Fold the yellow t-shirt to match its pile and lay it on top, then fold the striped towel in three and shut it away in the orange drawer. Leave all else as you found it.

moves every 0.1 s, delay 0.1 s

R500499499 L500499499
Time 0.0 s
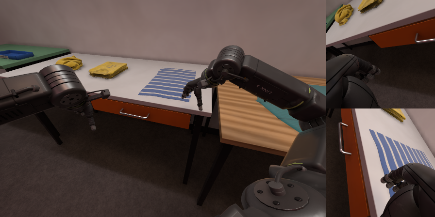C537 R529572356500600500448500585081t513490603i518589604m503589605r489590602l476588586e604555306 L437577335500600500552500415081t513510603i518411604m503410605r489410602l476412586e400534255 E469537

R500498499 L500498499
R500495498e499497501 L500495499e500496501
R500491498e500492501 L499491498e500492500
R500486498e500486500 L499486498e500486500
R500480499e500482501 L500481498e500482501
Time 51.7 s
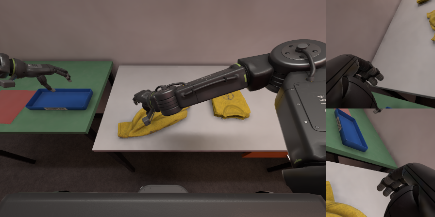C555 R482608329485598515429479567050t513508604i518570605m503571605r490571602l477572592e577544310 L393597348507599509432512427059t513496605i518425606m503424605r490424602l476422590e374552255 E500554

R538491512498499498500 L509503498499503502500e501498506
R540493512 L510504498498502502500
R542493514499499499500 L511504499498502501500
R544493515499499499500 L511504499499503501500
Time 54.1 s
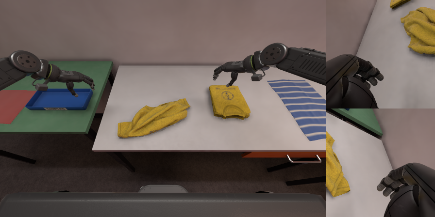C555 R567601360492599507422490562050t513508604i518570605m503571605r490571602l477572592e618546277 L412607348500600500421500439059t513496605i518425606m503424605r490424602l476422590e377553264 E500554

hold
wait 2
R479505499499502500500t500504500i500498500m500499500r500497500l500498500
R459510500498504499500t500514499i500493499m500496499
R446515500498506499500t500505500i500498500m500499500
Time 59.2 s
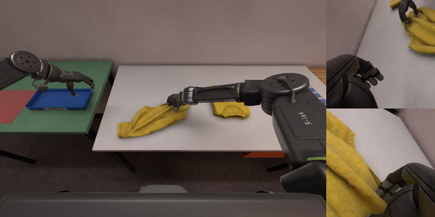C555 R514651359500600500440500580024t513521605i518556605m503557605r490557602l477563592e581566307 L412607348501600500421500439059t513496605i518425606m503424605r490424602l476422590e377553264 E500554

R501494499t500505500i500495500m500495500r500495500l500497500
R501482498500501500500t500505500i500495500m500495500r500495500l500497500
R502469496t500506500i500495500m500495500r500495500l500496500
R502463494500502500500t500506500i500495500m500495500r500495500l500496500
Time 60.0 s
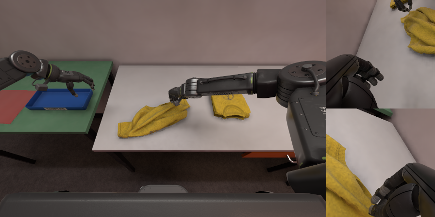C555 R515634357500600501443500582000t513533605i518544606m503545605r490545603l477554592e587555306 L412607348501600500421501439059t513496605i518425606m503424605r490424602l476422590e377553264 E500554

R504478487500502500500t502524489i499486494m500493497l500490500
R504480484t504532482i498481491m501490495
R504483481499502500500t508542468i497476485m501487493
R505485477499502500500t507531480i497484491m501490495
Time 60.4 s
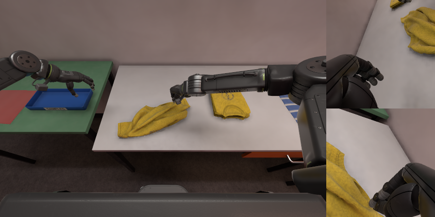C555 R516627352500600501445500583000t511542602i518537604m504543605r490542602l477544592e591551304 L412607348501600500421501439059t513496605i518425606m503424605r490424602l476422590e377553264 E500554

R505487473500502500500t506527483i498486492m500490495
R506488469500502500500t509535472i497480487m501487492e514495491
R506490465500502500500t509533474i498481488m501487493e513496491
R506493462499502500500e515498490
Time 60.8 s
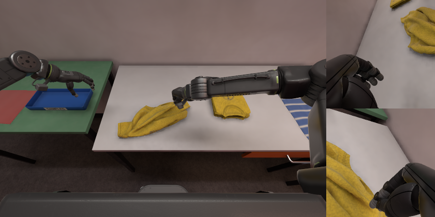C555 R517622342500600501447500585000t511544602i518537604m503543605r490542602l477544592e597549300 L412607348501600500421501439059t513496605i518425606m503424605r490424602l476422590e377553264 E500554

R505495465t509533473i497481488e513501491
R503497477e507500495
Rm500486492
Ri497481488
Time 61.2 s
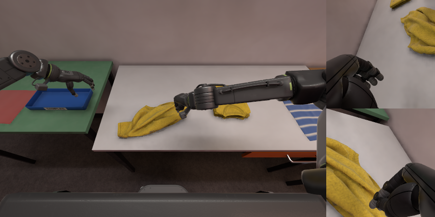C555 R518621333500600500448500585000t511544602i518537603m504543605r490542602l477544592e600549298 L412606348501600500421500439059t513496605i518425606m503424605r490424602l476422590e377553264 E500554

hold
hold
R498507515500499500500t507530477i497483490m501488494r500502500l500501500
R496514530500498500500t504511493i499498498m500501499r499509501l498510501
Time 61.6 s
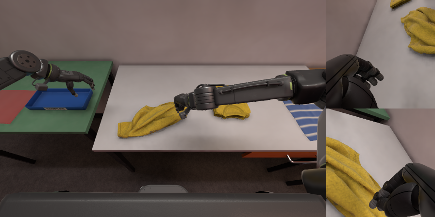C555 R518622334500600500448500585000t511545601i518537604m503543605r490542602l477544592e599549298 L412606348500600500421500439059t513496605i518425606m503424605r490424602l476422590e377553264 E500554

R494519541500497500500t501479504i500522504m500518501r499523501l498519501
R494520541501496500500t502465504i501530502m500527501r500525500l501525500e477505515
R494521537501496501500t502463505i500527502m500522501l502515500
R495521532501496501500t501476501i500518499m501513499r501510499l501511498
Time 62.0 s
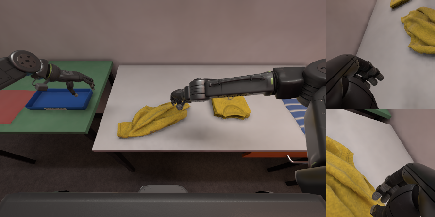C555 R516629348501600499444501583034t513518605i518563606m503566606r489567603l476568593e592551303 L412607348500600500421500439059t513496605i518425606m503424605r490424602l476422590e377553264 E500554

R496520525501496501500r500504499l501505499
R498521519501496500500l500504499
R499521513m500501500
R499522509t500499500
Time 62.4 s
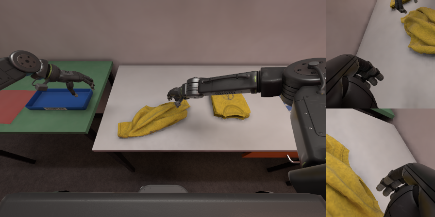C555 R514636356500600500440500580049t512509604i518570605m504570605r489571602l477573592e586555306 L412607348500600500421500439059t513496605i518425606m503424605r490424602l476422590e377553264 E500554

R500521506
R500521504
R500521503
R500521502
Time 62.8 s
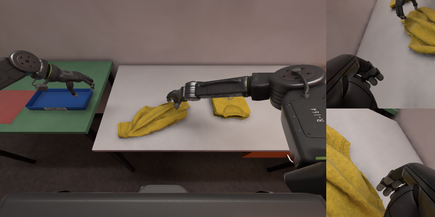C555 R514644358500600500440500580050t512508604i518570605m503571605r489571602l477573592e583561307 L412607348500600500421500439059t513496605i518425606m503424605r490424602l476422590e377553264 E500554

R501521502
R501520501
R501514500
hold
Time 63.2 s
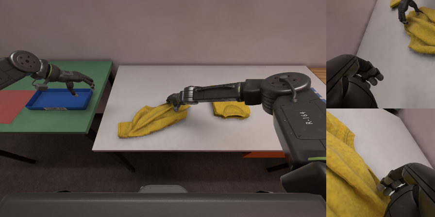C555 R514651359500600500440500580050t512508604i518570605m503571605r489571602l477573592e581566307 L412607348500600500421500439059t513496605i518425606m503424605r490424602l476422590e377553264 E500554

R501502499
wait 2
Rt500503500i500497500m500497500r500497500l500498500
Rt500505500i500495500m500495500r500495500l500496500
Rt500505500r500495500l500496500
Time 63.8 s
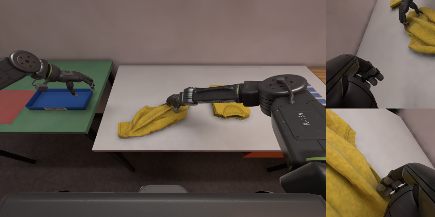C555 R514652359500600500440500580047t512509604i518569605m504569605r489569602l477571592e581567307 L412607348501600500421500439059t513496605i518425606m503424605r490424602l476422590e377553264 E500554

Rt500505500i500495500m500495500r500495500l500496500
Rt500504500i500495500m500495500r500495500l500496500
Rt500504500i500495500m500495500r500495500l500496500
Rt500504500i500494500m500495500r500495500l500496500
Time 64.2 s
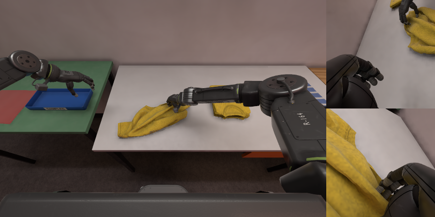C555 R514652359500600500440500580036t513514605i518562605m504563605r489563602l477566592e581567307 L412607348501600500421500439059t513496605i518425606m503424605r490424602l476422590e377553264 E500554

Rt500504500i500494500m500495500r500495500l500496500
Rt500504500i500494500m500495500r500495500l500496500
Rt500504500i500494500m500495500r500495500l500495500
Rt500505500i500494500m500495500r500495500l500495500
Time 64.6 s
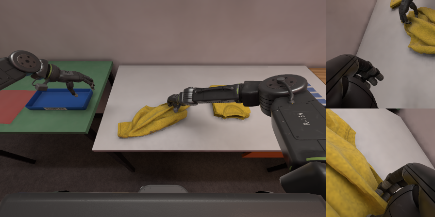C555 R514652359500600500440500580025t513519605i518555606m504557605r489557602l477561592e581567307 L412607348501600500421500439059t513496605i518425606m503424605r490424602l476422590e377553264 E500554

Rt500505500i500494500m500495500r500495500l500495500
Rt500505500i500494500m500495500r500495500l500495500
Rt500505500i500494500m500495500r500495500l500494500
Rt500505500i500494500m500495500r500495500l500494500
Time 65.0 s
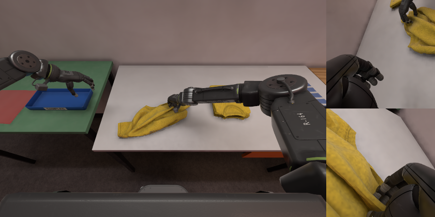C555 R514652359500600500440500580013t513524605i518548606m504551605r489551602l476555592e581567307 L412607348501600500421500439059t513496605i518425606m503424605r490424602l476422590e377553264 E500554

Rt500505500i500493499m500495500r500495500l501494500
Rt500506500i500493499m500495500r500495500l501494500
Rt500506500i499494498m500495500r500495500l500494500
Rt500507500m500495500r500494500l500494500
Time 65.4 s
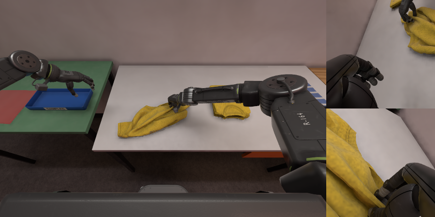C555 R514652359500600500440500580003t513528605i519543606m504545605r489545602l477547592e581567307 L412607348501600500421500439059t513496605i518425606m503424605r490424602l476422590e377553264 E500554

Rt500504499m500494500r500494500l500494500
Rt500508498m500498499
Rt503527489i499488494m500494496
Rt506543477i497479489m501490493
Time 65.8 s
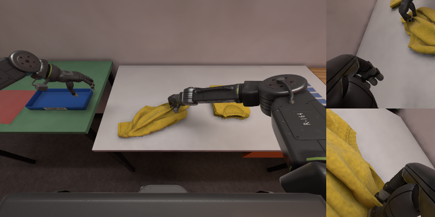C555 R514652359500600500440500580002t512527606i517541605m503542606r489539603l477541592e581567307 L412607348501600500421500439059t513496605i518425606m503424605r490424602l476422590e377553264 E500554

Rt508550466i497474484m501486492
R501498498m502486492
R501490498e501491501
R502481498500501500500t508548466m501485491e504485501
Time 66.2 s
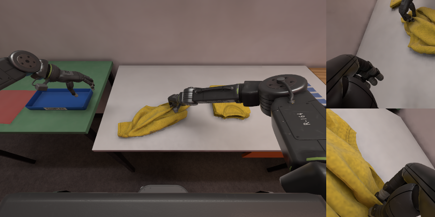C555 R514652359500600500440500580000t513530606i518541605m503543606r489540603l477540592e581566307 L412607348501600500421500439059t513496605i518425606m503424605r490424602l476422590e377553264 E500554

R502475497e504481502
R502473496500502500500
R502474495
R502475495500502500500
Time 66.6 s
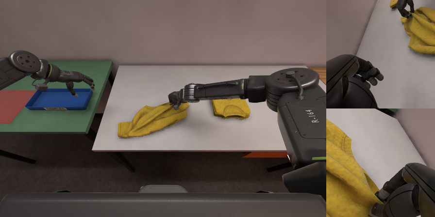C555 R514643359500600500442500581000t513530605i518541605m504543606r489540603l477540592e584560307 L412606348501600500421500439059t513496605i518425606m503424605r490424602l476422590e377553264 E500554

R503476494
R503477493
R503479492500502500500
R503481492
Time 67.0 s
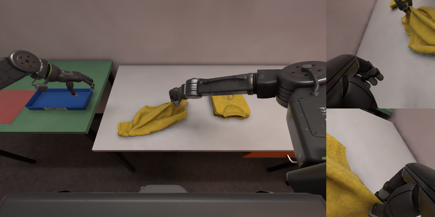C555 R515635357500600500443500582000t513530605i518541605m504543606r489540603l477540592e587555306 L412606348501600500421501439059t513496605i518425606m503424605r490424602l476422590e377553264 E500554

R502483491
R503484490499501500500
R503484488
R503484485500502500500e507489496
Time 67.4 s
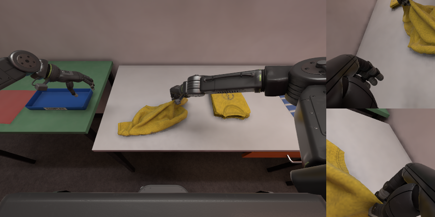C555 R516629354500600500444500583000t513530605i518541605m504543606r489540603l477540592e590552304 L412606348501600500421500439059t513496605i518425606m503424605r490424602l476422590e377553264 E500554

R503485482
R504486479
R504487477499501500500
R505487476
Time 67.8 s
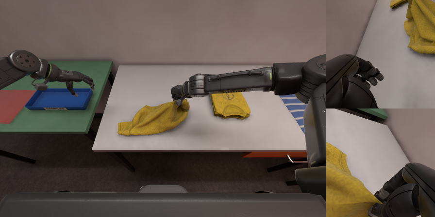C555 R517624348500600501446500584000t513530605i518541605m504543606r489540603l477540592e594548302 L412606348501600500421501439059t513496605i518425606m503424605r490424602l476422590e377553264 E500554

R504489474499502500500
R504490473
R504491472
R504492472500501500500e510497493
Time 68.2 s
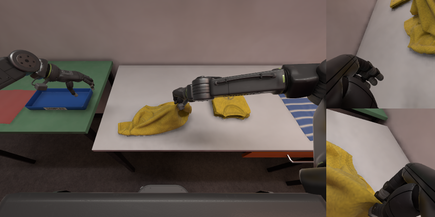C555 R518620339500600500448500585000t513530605i518541605m504543606r489540603l477540592e598548299 L412606348501600500421500439059t513496605i518425606m503424605r490424602l476422590e377553264 E500554

R503494479e508496495
R502497488
hold
hold
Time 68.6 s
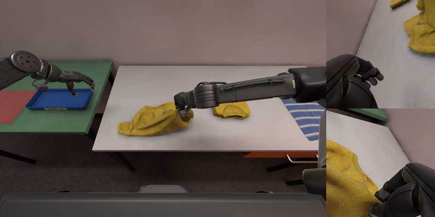C555 R518619333500600500448500586000t513530605i518541605m504543606r489540603l477540592e600548298 L412607348501600500421500439059t513496605i518425606m503424605r490424602l476422590e377553264 E500554

hold
hold
hold
hold
hold
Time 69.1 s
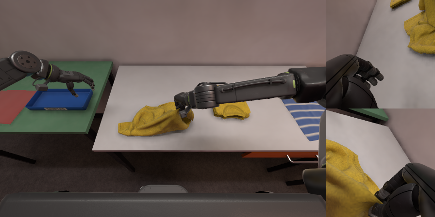C555 R519619333501600500448500586000t513530605i518542605m504543606r489540603l477540592e600548298 L412607348500600500421500439059t513496605i518425606m503424605r490424602l476422590e377553264 E500554

hold
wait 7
R503500487500499501500
R504501475500497501500
R506502467500496500500
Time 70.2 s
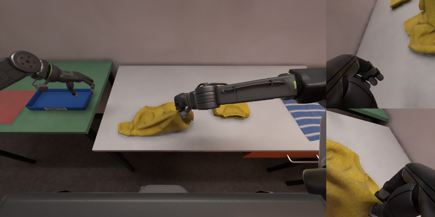C555 R519619329500600500447500585000t513530605i518542605m504543606r489540603l477540592e602548296 L412607348501600500421500439059t513496605i518425606m503424605r490424602l476422590e377553264 E500554

R506503466500495500500
R505504468500495500500e510503492
R505506470500495500500
R504506471500495500500
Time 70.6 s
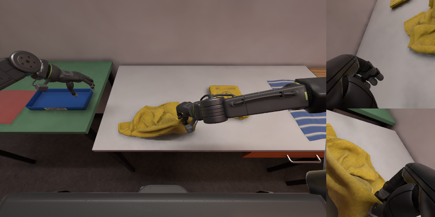C555 R521620318500600501442499582000t513530605i518542605m504543606r489539603l477540592e605550293 L412607348501600500421500439059t513496605i518425606m503424605r490424602l476422590e377553264 E500554

R504507473499495500500 L501499499
R504508475499495500500
R503509477499495500500
R503510479500496500500
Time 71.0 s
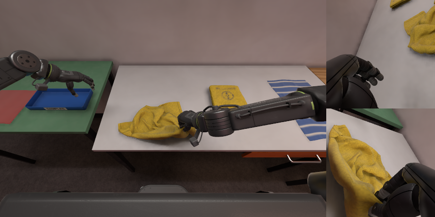C555 R522623310500600500437500578000t513530605i518542605m504543606r489539603l477540592e608553291 L412606348501600500421500439059t513496605i518425606m503424605r490424602l476422590e377553264 E500554

R503513480500497500500
R503517482500498500500
R503520482499498500500e500514498
R502524484500498500500e500516499
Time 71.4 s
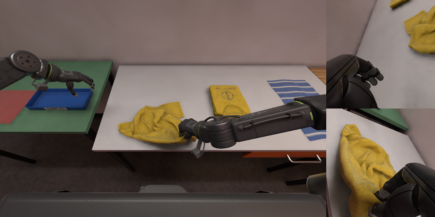C555 R523629303500600500435500576000t513530605i518542605m504543606r489539603l477540592e609558290 L412606348501600500421500439059t513496605i518425606m503424605r490424602l476422590e377553264 E500554

R502527485500498500500e498518499
R502529487500498500500
R502528488500498500500
R501520492500498500500
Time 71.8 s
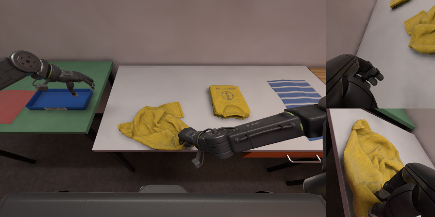C555 R523639299500600500433500574000t513530605i518542605m504543606r489539603l477540592e608565289 L412607348500600500421500439059t513496605i518425606m503424605r490424602l476422590e377553264 E500554

hold
hold
R501500499
hold
hold
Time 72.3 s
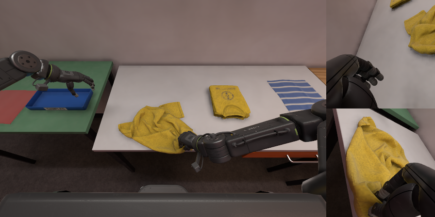C555 R523641298500600500432500573000t513530605i518542605m504543606r489539603l477540592e608567288 L412607348500600500421500439059t513496605i518425606m503424605r490424602l476422590e377553264 E500554

Rt507546468i496474484m501486491
Rt504532482i498487493m500497496r499508501l498506501
Rt501502497i500511500m500515499r499520501l497522502
Rt500479500i500528501m500524500r499529500l500530500
Rt500474500i500528499m500521500r501523499
Rt499475500i499521498m500516499
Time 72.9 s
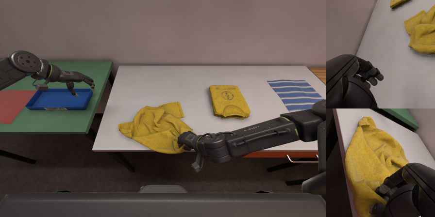C555 R523641298500600500432500573024t513523605i519559607m503561606r488562604l475564594e608567288 L412607348500600500421500439059t513496605i518425606m503424605r490424602l476422590e377553264 E500554

Rt499490499i499507498m500507499r502506499l501505498
Ri499501500m500503500
Ri500499501
Rt500501500
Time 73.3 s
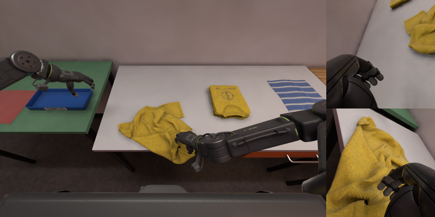C555 R523641298500600500432500573052t512507604i518572605m503571605r490571603l476572592e608567288 L412607348500600500421500439059t513496605i518425606m503424605r490424602l476422590e377553264 E500554

Ri500499500
hold
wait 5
R504480504
R507462509e509470496
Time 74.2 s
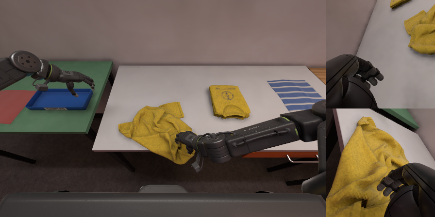C555 R524640298500600500432500574050t512508604i518570605m503571605r490571603l476573591e609566288 L412607348500600500421500439059t513496605i518425606m503424605r490424602l476422590e377553264 E500554

R508458512e512464495
R505473507
R503489503
hold
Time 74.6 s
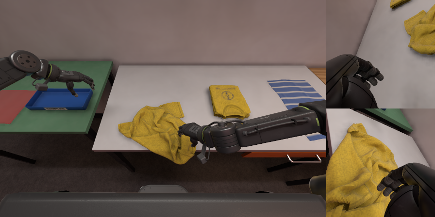C555 R525629302500600500432500574050t512508604i518571605m503571605r490571603l476573591e612557287 L412606348500600500421500439059t513496605i518425606m503424605r490424602l476422590e377553264 E500554

hold
hold
R500497506500502500500t500503500i500498500m500497500r500497500l501498500 L511504493500493500500t500499500i500501500m500503500r500503500l501507501
R499495514500504500500t501508500i500496500m500498500 L522508488500487500500t500497500i500504500m500505500r500505500
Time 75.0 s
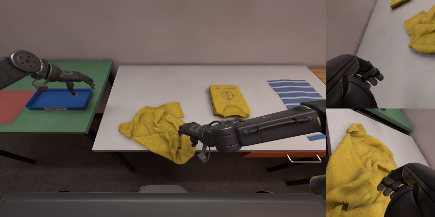C555 R525629302500600500433500574049t512508604i518570605m503570605r490571602l477572591e612556287 L413607348500600500422500437059t513496605i518425606m503425605r490424602l477424591e377553264 E500554

R499494521500505500500t500502500i500498500m500498500r500498500 L529512485500482500500m500505500r500505500l500506501
R498495523500506500500 L530513484500481500500t500497500i500504500m500505500r500505500
R497496525501506501500 L529513485500481500500t500497500i500504500
R496497526501506501500 L528514485500482500500t500497500
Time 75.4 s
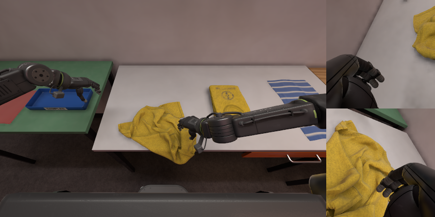C555 R524627310500600500438500578045t513511604i518568605m503569605r490569603l477571591e609555290 L423612343500600500438500422050t513493605i518430606m503431605r490430602l477430592e375553260 E500554

R495498528501505500500e489494512 L527515486500482500500t500500499i500499500
R494497529500505500500e486492513 L526516486500481500500t500490499i500505499m500504499
R494497531500505500500e485493514 L525517488500481499500t500499500i500501500m500501500e503502509
R493498532500506500500 L523518489500481499500t500490500i500505500m500502500
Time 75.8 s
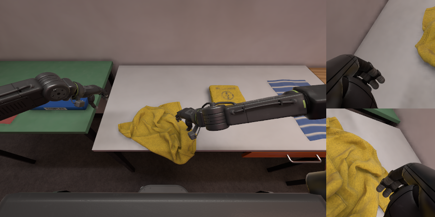C555 R522626321500600499443500582045t512511604i518568605m503569605r490569603l477571591e605552294 L432617339500600500457499409041t513487604i518433605m503434605r490431602l477430592e376555261 E500554

R493498534501506500500 L523518490500481500500t500503500i500498500m500498500
R493499534501506500500 L522518490500481500500
R492502535501507500500 L522518491501483500500i500498500
R491505537501509500500 L521519492501485500500t500502500
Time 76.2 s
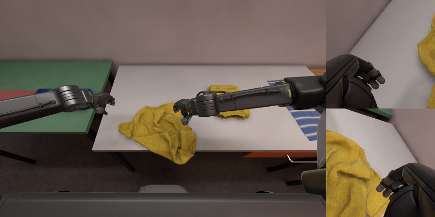C555 R519626333500600500449500586045t512511604i518568605m503569605r490569603l477571591e600552298 L440624335500600500479500402044t513489604i518432605m503432605r490431602l477430592e378558267 E500554

R489511540501510500500 L519521493501486500500
R487516542501510500500e469508519 L519523493500487500500
R486521544501510500500e465512519 L517524493500487500500
R485524545501510500500e462516518 L516525494500487500500
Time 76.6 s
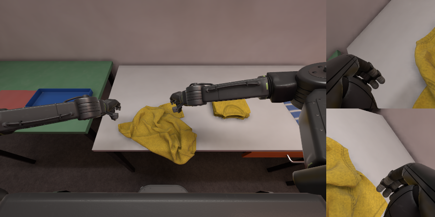C555 R515631348500600499460501592045t512511604i518568605m503569605r490569603l477571591e589555304 L446632333500600500495500400045t513489604i518432605m503432605r490431602l477430592e382563273 E500554

R484527547501510500500e459521516 L515526495500487500500
R483528545501510501500e457523514 L514526496500488500500
R488520531 L510518497500492500500
hold
